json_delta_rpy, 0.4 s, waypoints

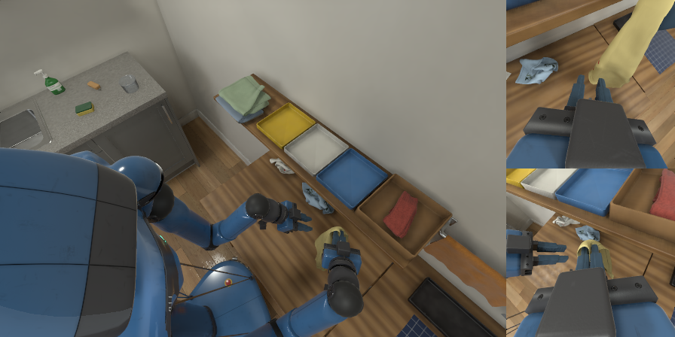R 534 -49 360, 50 67 -55, 80 -60 0, 6. L 490 47 279, 65 -33 -68, -46 -89 0, 25. Base. Camera 260 -185 1138, 15 52 -84, 91 -41 -9

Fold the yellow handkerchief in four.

{"right": {"position": {"x": 3.9, "y": 1.5, "z": 4.9}, "rotation": {"roll": 0.7, "pitch": -0.7, "yaw": 0.0}, "grip": 0.04}, "left": {"position": {"x": -24.0, "y": 13.3, "z": -25.4}, "rotation": {"roll": -0.7, "pitch": -1.3, "yaw": -3.3}, "grip": 0.43}}
